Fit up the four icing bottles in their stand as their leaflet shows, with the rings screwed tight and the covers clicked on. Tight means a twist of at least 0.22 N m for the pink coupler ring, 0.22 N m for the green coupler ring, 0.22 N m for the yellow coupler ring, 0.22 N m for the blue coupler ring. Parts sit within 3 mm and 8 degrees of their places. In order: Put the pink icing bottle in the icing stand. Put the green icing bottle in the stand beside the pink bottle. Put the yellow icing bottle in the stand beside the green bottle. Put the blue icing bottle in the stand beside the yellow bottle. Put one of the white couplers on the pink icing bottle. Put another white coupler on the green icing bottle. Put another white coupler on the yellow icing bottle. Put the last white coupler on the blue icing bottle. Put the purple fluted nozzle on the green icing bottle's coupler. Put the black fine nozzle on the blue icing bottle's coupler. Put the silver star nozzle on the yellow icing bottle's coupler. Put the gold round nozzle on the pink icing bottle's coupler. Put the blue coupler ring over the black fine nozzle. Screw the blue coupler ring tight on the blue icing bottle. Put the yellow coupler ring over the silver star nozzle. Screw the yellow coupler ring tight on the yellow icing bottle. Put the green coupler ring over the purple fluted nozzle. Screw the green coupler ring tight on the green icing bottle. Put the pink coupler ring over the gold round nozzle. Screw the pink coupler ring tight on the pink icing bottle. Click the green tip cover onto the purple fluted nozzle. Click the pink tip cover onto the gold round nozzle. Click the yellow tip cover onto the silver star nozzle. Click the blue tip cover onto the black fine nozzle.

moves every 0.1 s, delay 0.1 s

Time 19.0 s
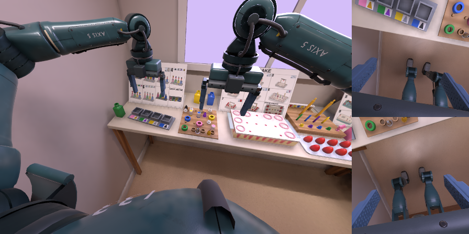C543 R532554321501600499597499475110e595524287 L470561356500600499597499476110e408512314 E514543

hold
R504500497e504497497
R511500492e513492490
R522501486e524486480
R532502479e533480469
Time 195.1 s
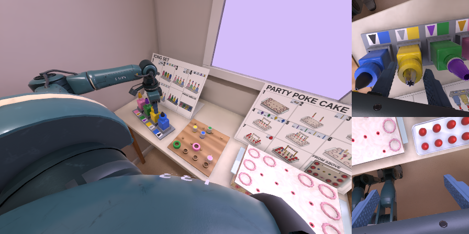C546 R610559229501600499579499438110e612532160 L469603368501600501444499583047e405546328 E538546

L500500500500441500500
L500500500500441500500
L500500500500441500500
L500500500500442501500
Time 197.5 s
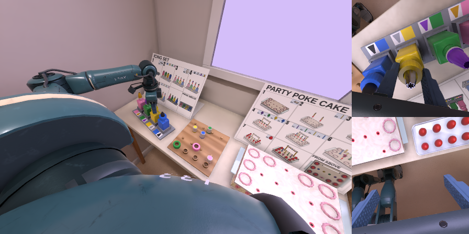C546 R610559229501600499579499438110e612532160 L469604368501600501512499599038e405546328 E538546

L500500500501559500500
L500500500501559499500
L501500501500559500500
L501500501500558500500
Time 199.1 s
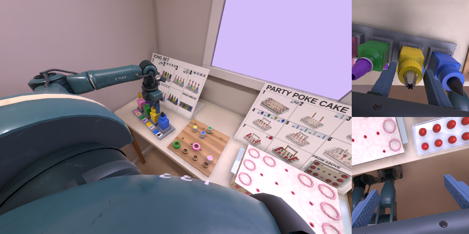C546 R610559229501600499579499438110e612532160 L469604368499600498565499424047e406546329 E538546

L500500500500497500500
L500500500500478500500
L500500500500456500500
L500500500500445500500
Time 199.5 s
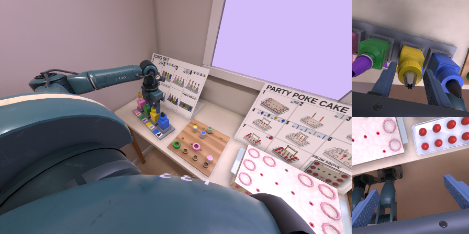C546 R610559229501600499579499438110e612532160 L469604368500600498581499442047e405546329 E538546

L500500500500442500500
L500500500500441500500
L500500500500441500500
L500500500500442500500
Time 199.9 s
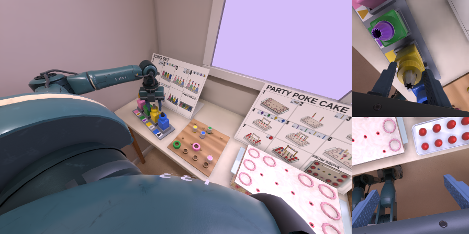C546 R610559229501600499579499438110e612532160 L469604368501600499597499526047e405546328 E538546

L500500500501442500500e499496500
L500500500501441500500
L500500500500441500500
L499501500500441500500
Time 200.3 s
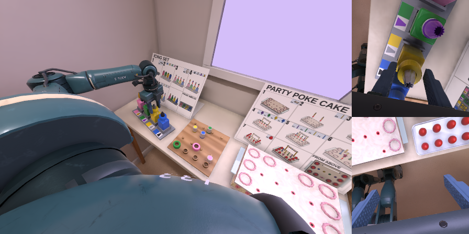C546 R610559229501600499579499438110e612532160 L469604368501600501540499592047e405546328 E538546

L499500500500441500500
L500499500500441500500
L500499500500442500500
L500500500500441500500
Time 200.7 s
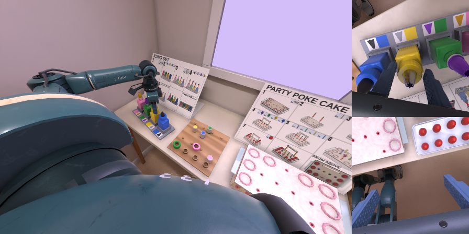C546 R610559229501600499579499438110e612532160 L469604368500600501454499589047e405546328 E538546

L500500500500441500500
L500500500501442500500
L500501500501442500500
L500500500500441500500
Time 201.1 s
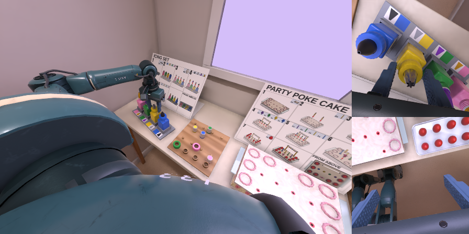C546 R610559229501600499579499438110e612532160 L469604367499600502402499519047e405546328 E538546

L500500500500441500500
L500500500500442500500
L500500500500447500486
L500500500500466500500
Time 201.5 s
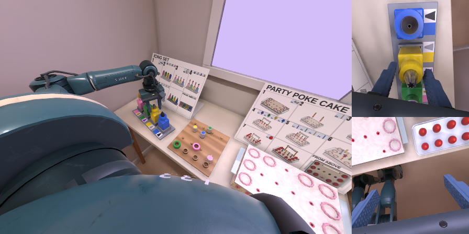C546 R610559229501600499579499438110e612532160 L469604368498600501423499436047e405547328 E538546

L500500500500488500500
hold
L500500500500503500500
L500500500500522500500
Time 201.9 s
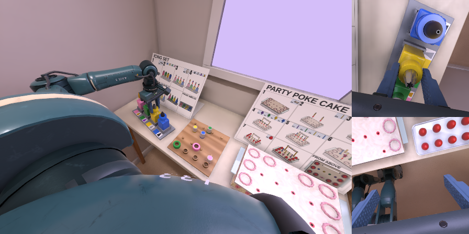C546 R610559229501600499579499438110e612532160 L469604368498600500437499422038e405547328 E538546

L500500500500544500500
L500501500500555500500
L500501500500559500500
L500501500500559500500
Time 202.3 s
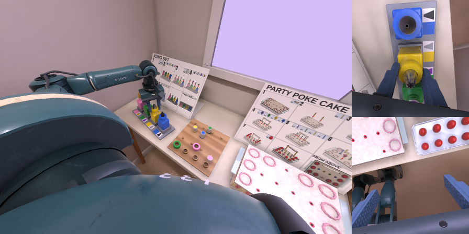C546 R610559229501600499579499438110e612532160 L469604368499600501402499478038e405547328 E538546

L500500500500559501500
L500500501500559501500
L500501501500559500500
L500501501500558500500
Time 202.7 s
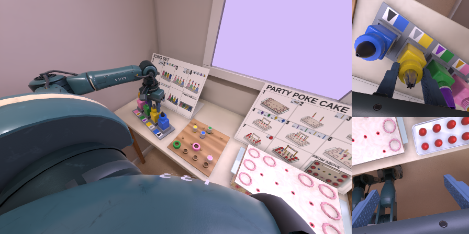C546 R610559229501600499579499438110e612532160 L469604368500600501422499563038e405547328 E538546

L500501501501559500500
L500501501501559500500
L500501501501558500500
L500501501501558500500
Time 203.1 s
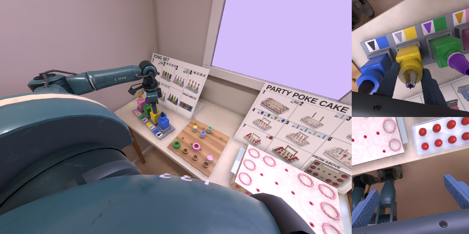C546 R610559229501600499579499438110e612532160 L469604368501600500501500600038e405546328 E538546

L501501501501559500500
L501501501501559500500
L501501501500559499500
L501501501500558499500
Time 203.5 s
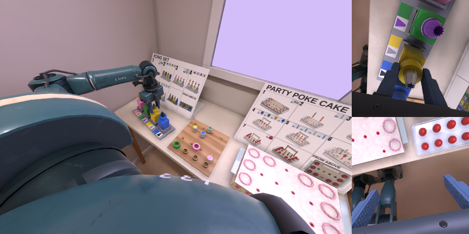C546 R610559229501600499579499438110e612532160 L469604368501600499579500562038e405546328 E538546

L501501501501558499500e501497501
L501501501501559499500
L501500501500558499500
L501500501500557500500
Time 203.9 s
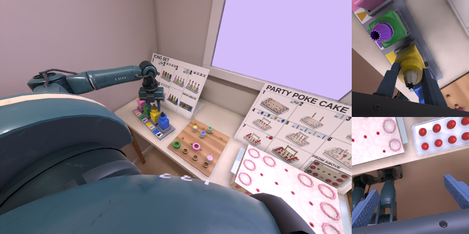C546 R610559229501600499579499438110e612532160 L469604368501600498597499477038e405546329 E538546

L501501501500553500500
L501501500500534499500
hold
L500500500500502500500
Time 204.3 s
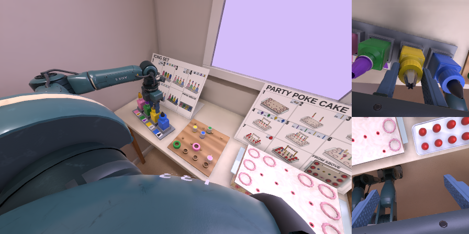C546 R610559229501600499579499438110e612532160 L469604368500600498566499425038e405546329 E538546

hold
hold
L500500500500500500514
L500500500500500500509
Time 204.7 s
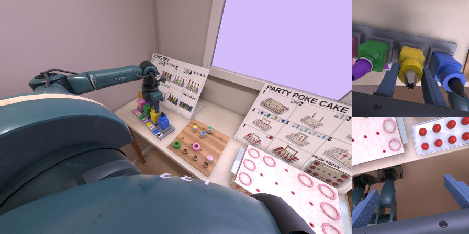C546 R610559229501600499579499438110e612532160 L469604368499600498565499424042e405546329 E538546

hold
hold
L500500500500498500500
L500501500500481500500
L500501500500461500500
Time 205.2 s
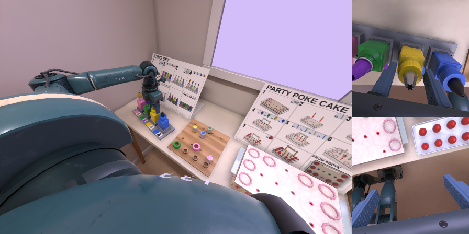C546 R610559229501600499579499438110e612532159 L469604368499600498569499427047e405546329 E538546

L500500500500448500500
L500500500500443500500
L500500500500442500500
L500500500500442500500
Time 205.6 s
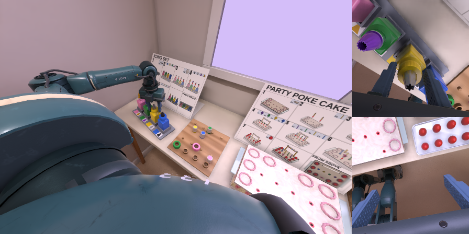C546 R610559229501600499579499438110e612532160 L469605368501600498600499499047e405546328 E538546

L500500500500442500500
L500500500500441500500
L500500500500441500500
L500500501500441500500
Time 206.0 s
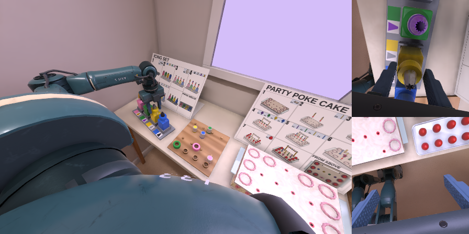C546 R610559229501600499579499438110e612532159 L469605368502600500564499577047e405546328 E538546

L500500501500442500500
L500500500500441500500e499497500
L500500499500441500500
L500499500500441500500
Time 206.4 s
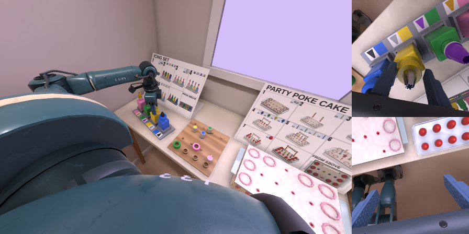C546 R610559229501600499579499438110e612532160 L469605368501600501480499598047e405546328 E538546

L500500500500441500500
L500500500500441500500
L500500499500442500500
L500500500500442500500
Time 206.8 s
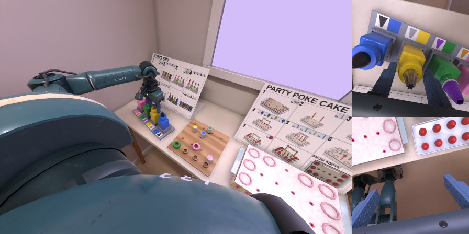C546 R610559229501600499579499438110e612532160 L469604368500600502411499545047e405546328 E538546

L500500500500442500500
L499500500500442500500
L500500500500449500500
L500500500500459500486
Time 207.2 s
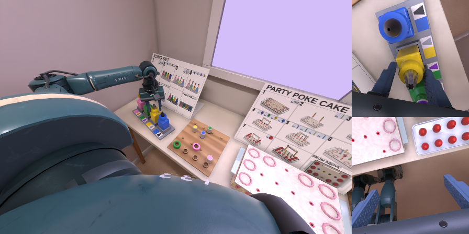C546 R610559229501600499579499438110e612532160 L469604368499600501408499461047e405547328 E538546

L500500500499476500500
L500500500499492500500
hold
L500500500500502500500
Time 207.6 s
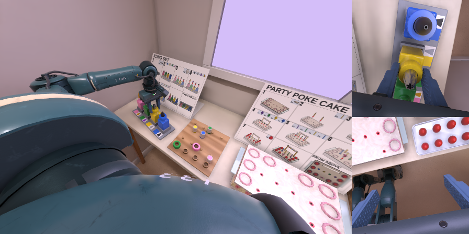C546 R610559229501600499579499438110e612532160 L469604368499600500424499435038e405547328 E538546

L500500500500521500500
L500500500500543500500
L500500500500554500500
L500501500500558500500
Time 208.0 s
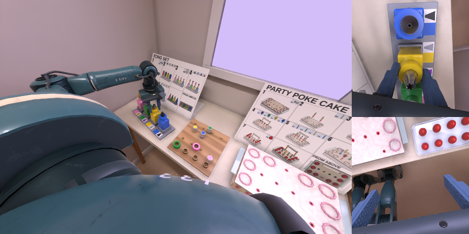C546 R610559229501600499579499438110e612532160 L469604368499600501404499473038e405547328 E538546

L500501500501558500500
L500500501501559500500
L500501501500558500500
L500501501500558500500
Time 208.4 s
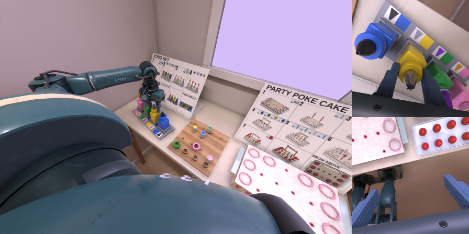C546 R610559229501600499579499438110e612532160 L469605368500600502419499558038e405547328 E538546

L500501500500559500500
L500501500501559500500
L500501500501559500500
L501500501500559500500
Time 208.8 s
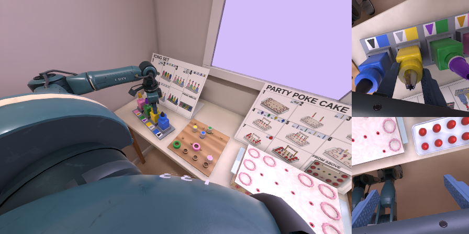C546 R610559229501600499579499438110e612532160 L469605368501600501495499600038e405546328 E538546

L501500501500558500500
L501501501501558499500
L501501501501556499500
L501501501501549500500
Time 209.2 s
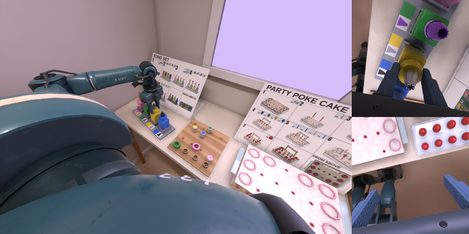C546 R610559229501600499579499438110e612532160 L469605368501600499574499567038e405546328 E538546

L501500501500530500500
L501500501500512499500
hold
hold
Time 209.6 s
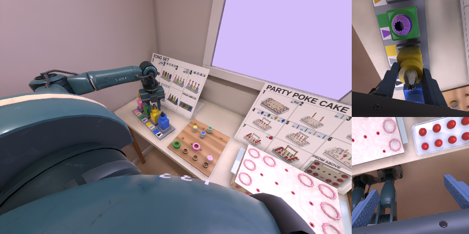C546 R610559229501600499579499438110e612532160 L469605368501600498594500535038e405546328 E538546

L501500501501503499490
L501500501501506499500
L501500501501507499500
L501500501500508499500
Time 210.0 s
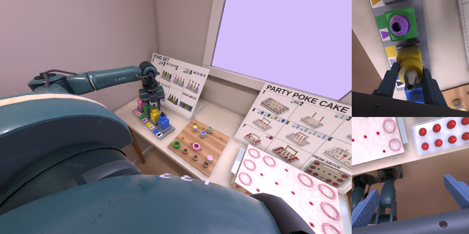C546 R610559229501600499579499438110e612532160 L469605368501600499596499529037e405546328 E538546

L501500501500508499500
L501500501501508499500
L501500501501508500500
L501500501501508500500
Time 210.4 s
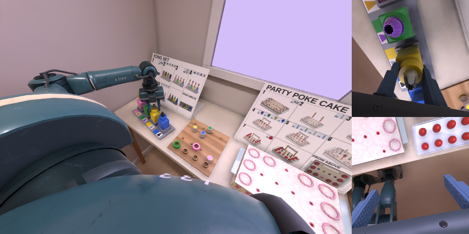C546 R610559229501600499579499438110e612532160 L469605368501600499598499518037e405546328 E538546

L501500501500506499500
L501500501500505499500
L500500500500500500500
hold
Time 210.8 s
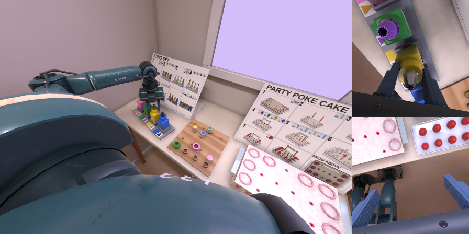C546 R610559229501600499579499438110e612532160 L469605368501600498599499511037e405546328 E538546

hold
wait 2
L500500500500500500515
L500499500500500500513
L500492500
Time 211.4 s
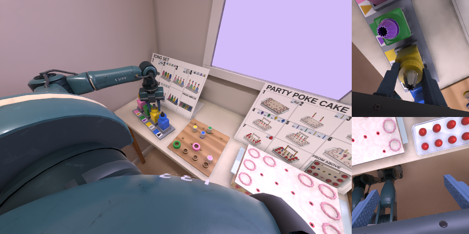C546 R610559229501600499579499438110e612532160 L469605368501600498599499512043e405546328 E538546

L501482499500499500500
L504471495500495500500
L509466489500490500500
L514476482500484500500
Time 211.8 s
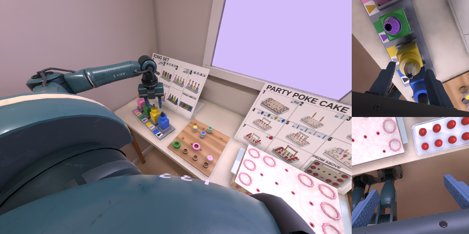C546 R610559229501600499579499438110e612532160 L470595366501600499598499518050e405544329 E538546

L518491476500480500500
L519498474500478500500
L520501474500477500503
L520503474499477500500
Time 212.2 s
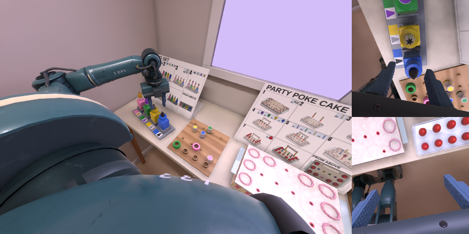C546 R610559229501600499579499438110e612532160 L478591356501600500588499547050e409547331 E538546

L520504475499477500500
L520506475500477500496
L519510474500477500500
L519516474500477500500
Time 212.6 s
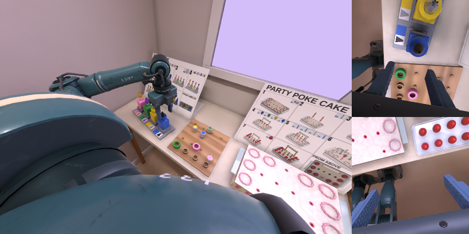C546 R610559229501600499579499438110e612532160 L487593344501600500567499575049e415553334 E538546

L519522474500477500500
L518531476499478500500
L518538478499479500500
L514540482500483500500
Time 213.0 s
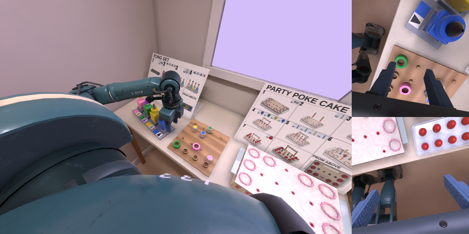C546 R610559229501600499579499438110e612532160 L495605333501600500537500593049e422564334 E538546

L509537487501488500500
L505530493500493500500
L502521497500497499500
L501511499
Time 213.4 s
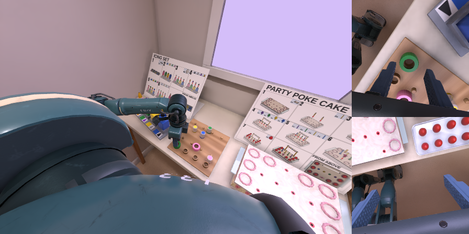C546 R610559229501600499579499438110e612532160 L499619328501600500522500598049e424570332 E538546

L500502500500500500500
hold
L500500500
L500501500
L499506500
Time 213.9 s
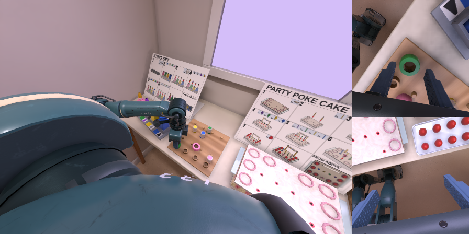C546 R610559229501600499579499438110e612532160 L499621328501600500522500598049e424570332 E538546

L498511500
L498512500
L499511499
L500507499
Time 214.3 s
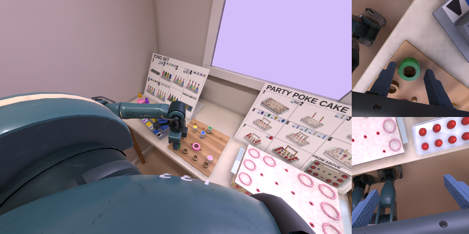C546 R610559229501600499579499438110e612532160 L498625328501600500522500598049e423571331 E538546

L500503500500500499484
L500501500
hold
hold
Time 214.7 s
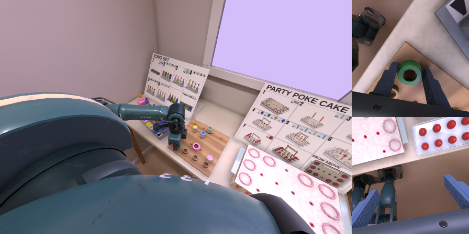C546 R610559229501600499579499438110e612532160 L498627328502600500522500598037e423572330 E538546

L500499500
L500491500
L499481501500499500500
L497469502500495500500
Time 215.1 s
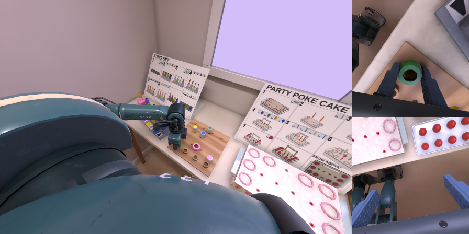C546 R610559229501600499579499438110e612532160 L498624328502600500522499598037e423570331 E538546

L493461505500489501500
L484463510500475501500
L476469515500462500500
L471476517500456500500
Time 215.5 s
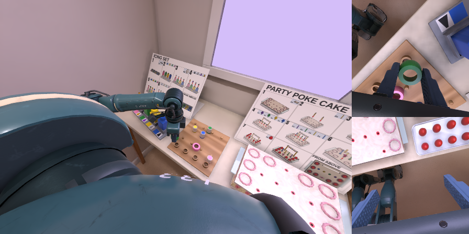C546 R610559229501600499579499438110e612532160 L493608331501600501493499600037e417562332 E538546

L470480518500454500500
L470482519500454500500
L469482519500453500500
L471483520499454500500
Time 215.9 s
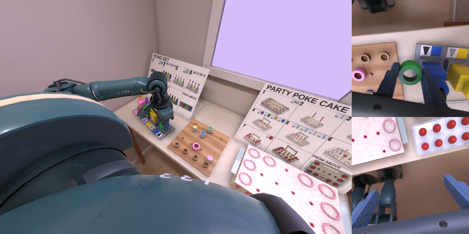C546 R610559229501600499579499438110e612532160 L480599339501600502430499571037e404547327 E538546

L474485521500454501500
L478487524500454501500
L481489526500454500500
L484491528500454500500
